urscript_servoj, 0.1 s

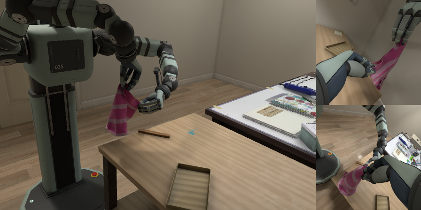R joints 126 -1 59 67 38 -68 -92, 454 63 263, -20 -21 -96, -24 96 -16, 0, tips 10 33 105, 20 39 105, 4 43 107, -10 38 103. L joints 61 76 99 114 9 -25 -28, 442 142 163, -26 -93 -24, -97 25 9, 0, tips 12 -34 105, 18 -42 105, 3 -37 105, -11 -38 102. Torso joints 664. Camera 1144 -388 544, -69 61 -39, 64 76 5
servoj([2.2027, -0.0183, 1.0343, 1.1673, 0.6712, -1.1917, -1.6033]) # right
rq_move(255) # right
set_thumb([0.010, 0.033, 0.105]) # right
set_index([0.020, 0.039, 0.105]) # right
set_middle([0.004, 0.043, 0.107]) # right
set_ring([-0.010, 0.038, 0.103]) # right
servoj([1.0679, 1.3212, 1.7325, 1.9979, 0.1596, -0.4361, -0.4869]) # left
rq_move(255) # left
set_thumb([0.012, -0.034, 0.105]) # left
set_index([0.018, -0.042, 0.105]) # left
set_middle([0.003, -0.037, 0.105]) # left
set_ring([-0.011, -0.038, 0.102]) # left
set_torso([0.664])

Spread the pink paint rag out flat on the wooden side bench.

servoj([2.2170, 0.0385, 1.0860, 1.2707, 0.7378, -1.0466, -1.4822]) # right
set_thumb([0.015, 0.056, 0.095]) # right
set_index([0.016, 0.028, 0.100]) # right
set_middle([0.004, 0.034, 0.102]) # right
servoj([1.1302, 1.3257, 1.7386, 2.0107, 0.2676, -0.4183, -0.4926]) # left
set_thumb([0.015, -0.057, 0.095]) # left
set_index([0.016, -0.028, 0.098]) # left
set_middle([0.004, -0.032, 0.102]) # left
